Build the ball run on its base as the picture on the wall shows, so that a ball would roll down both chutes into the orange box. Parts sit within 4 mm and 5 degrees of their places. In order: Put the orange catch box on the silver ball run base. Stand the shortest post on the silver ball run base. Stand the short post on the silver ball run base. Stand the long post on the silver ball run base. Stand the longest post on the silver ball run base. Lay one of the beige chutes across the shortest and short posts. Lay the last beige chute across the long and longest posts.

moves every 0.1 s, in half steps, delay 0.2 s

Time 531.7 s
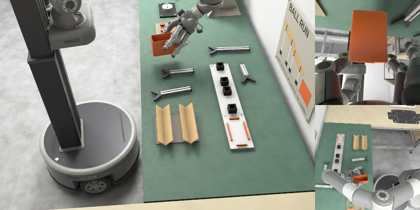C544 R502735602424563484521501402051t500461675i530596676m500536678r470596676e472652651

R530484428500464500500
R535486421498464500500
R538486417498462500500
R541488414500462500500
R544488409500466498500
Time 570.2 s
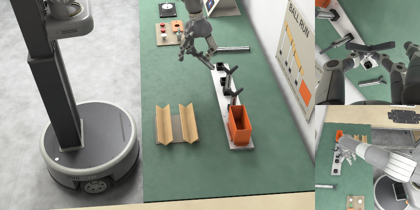C544 R541726553516598485416522551013t500481675i530594676m500518677r470594676e465611621

R553500507475480517500
R550502506475480517500
R547506509475480517500
R540508506475480517500
R534510505475480517500
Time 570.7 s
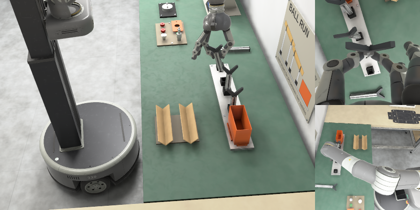C544 R556725555504593464405515528013t500481675i530594676m500518677r470594676e475628630

R526510505475480517500
R517512505477482515500
R509510504482486512500e506544527
R504506501488490509500e503536524
hold
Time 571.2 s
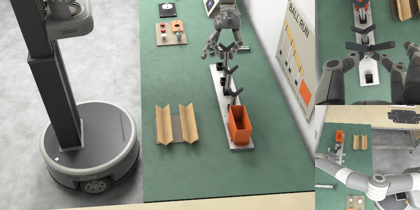C544 R565727556497583444400502508013t500481675i530594676m500518677r470594676e480644635

R500502500
hold
hold
R498510498
R498522498502498500500
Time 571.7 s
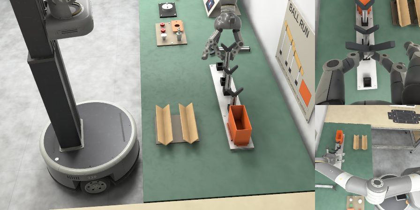C544 R565728556496579439400498504013t500481675i530594676m500518677r470594676e481648637

R500528498
R500526500
R500526500
R500524500
R500518500
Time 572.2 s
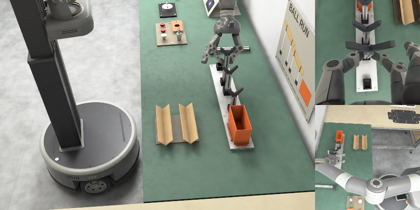C544 R565734556497580440400498503013t500481675i530594676m500518677r470594676e481651637

R500514502
hold
hold
R500502500500500502500t500515493m500476489
R500500500t500505498m500491497
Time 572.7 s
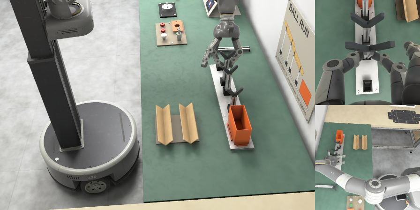C544 R565738556497580440400498503013t500481675i530594676m500517677r470594676e482654637

Rt500499500m500501500
Rt500498500m500502500
Rt500497500m500503500
Rt500496500m500503500
Rt500487500i500514493m500512500r500514493
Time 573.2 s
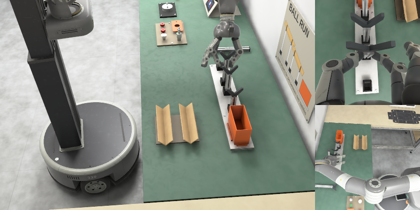C544 R565738556496580440400497503018t500479675i530594676m500520678r470594676e482654637

Ri500517491r500520489
Ri500517490r500522486
Rt500496500i500516489r500516489
R498498502t500495500i500513490m500504500r500511492
R498490519i500509493m500504500r500506495
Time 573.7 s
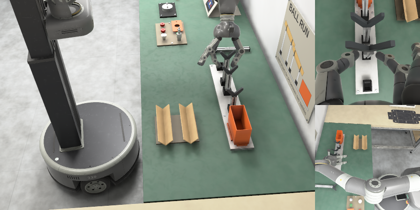C544 R565738556496580440400497503041t500467675i530610668m500531678r470613666e482654637

R498480539502500500500
R498470549510504498500i500502498m500502500r500502498
R496468548519506494500r500503497
R496474531529508492500
R495482517535510491500i500501499
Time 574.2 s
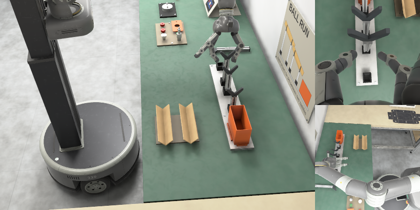C544 R565735563496582442400498504050t500462675i530624658m500536678r470622659e480650640

R497488513537512490500r500504496
R496490519536512488500
R496490527536512488500
R497492533536512488500
R498494537534512487500
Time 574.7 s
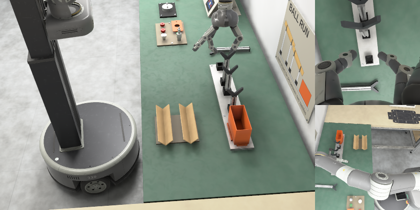C544 R564730571501595470401506514051t500462675i530624657m500536678r470622659e478635633

R496496542534514485500
R495496546534514485500
R498498547534516485500
R498500549532516485500
R498502551532516485500
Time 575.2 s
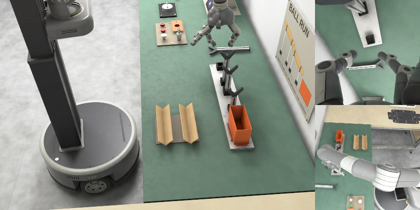C544 R563729583513599500405512529051t500462675i530624657m500536678r470622659e473623626

R501502553529518484500
R502504551529520484500e483470477
R502508549529522484500
R502508547527522484500
R503510544525522484500
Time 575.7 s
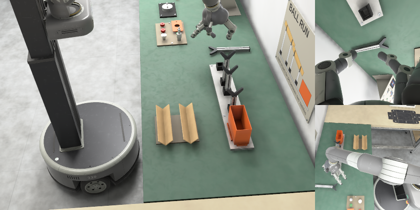C544 R564729598530592524414515549051t500462675i530624657m500536678r470622659e468614621

R503512542525524484500
R501514536525526484500
R500516531523528485500
R499518527521528485500
R501520524519528486500
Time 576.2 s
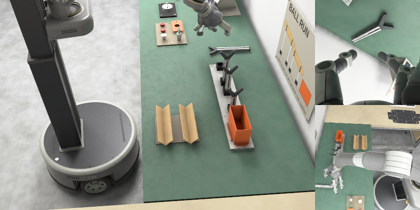C544 R565732610550579536430512571051t500462675i530624657m500536678r470622659e465610616

R500522518518530488500
R497524515518532490500
R497526513516534490500
R496528511514534491500
R495530507512534491500
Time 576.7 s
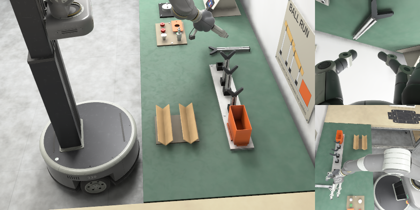C544 R566737616568566532455504589051t500462675i530624657m500536678r470622659e466610615

R495532505513536493500
R495534505511536496500
R497532505509534496500
R498526502506526499500
R498518502504518499500
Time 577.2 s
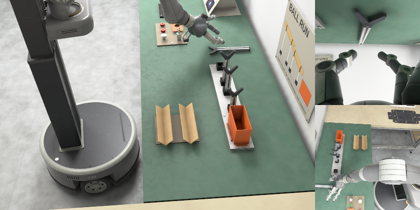C544 R565746618580558515486493599051t500462675i530624657m500536678r470622659e469616624

R500508502502510500500
hold
hold
R500500500
R502502500t500503500m500496500r500503498
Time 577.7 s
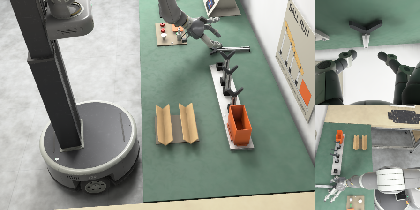C544 R564750618582558505501490599051t500462675i530624657m500536678r470622659e470620630

R510516500t500504500
R518532500t500504500m500496500
R523540501t500504500m500496500
R525538501t500504500m500496500
R520532500t500504500m500496500
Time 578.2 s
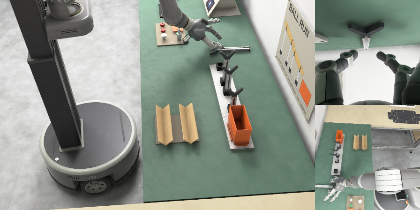C544 R566753618582558505501490599044t500465675i530624657m500533678r470624657e472624630

R516526499t500504500m500496500
R512520498t500504500m500496500
R510514498t500504500m500496500
R504508499t500504500m500496500
Rt500504500m500496500
